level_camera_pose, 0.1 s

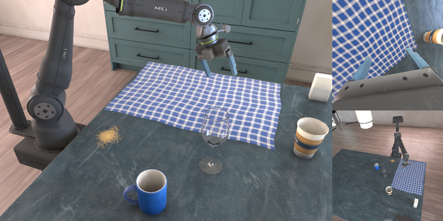R 198 505 938, 38 92 -11, 73 -38 -57, 100. Camera 675, 0 58 81, 100 1 0
R549626485538592489573462443100

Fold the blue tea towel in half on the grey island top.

R558629490546588487581453464100
